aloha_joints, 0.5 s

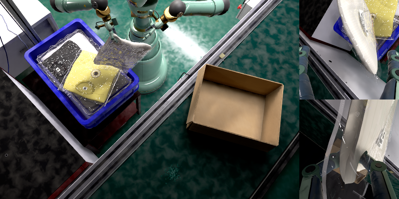R joints 97 57 -62 123 86 -83 -109, 397 -119 622, 52 33 -79, -85 15 -50, 0, tips 0 -6 94, 0 2 96. L joints 106 48 -74 116 107 -58 50, 379 11 649, 25 -72 -64, -85 15 -50, 83, tips 0 50 97, 0 -49 97. Torso joints 383. Camera 974 -11 1486, -33 4 -94, 2 100 4
[1.842, 0.837, -1.294, 2.018, 1.874, -1.013, 0.875, 1.00, 0.000, 0.050, 0.097, 0.000, -0.049, 0.097, 1.694, 0.987, -1.084, 2.153, 1.507, -1.449, -1.904, 0.00, 0.000, -0.006, 0.094, 0.000, 0.002, 0.096, 0.383]

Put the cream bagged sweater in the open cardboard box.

[1.887, 0.760, -1.412, 2.083, 1.684, -0.932, 1.212, 1.00, 0.000, 0.050, 0.096, 0.000, -0.049, 0.097, 1.690, 0.989, -1.085, 2.156, 1.504, -1.447, -1.903, 0.00, 0.000, 0.002, 0.090, 0.000, -0.017, 0.084, 0.385]
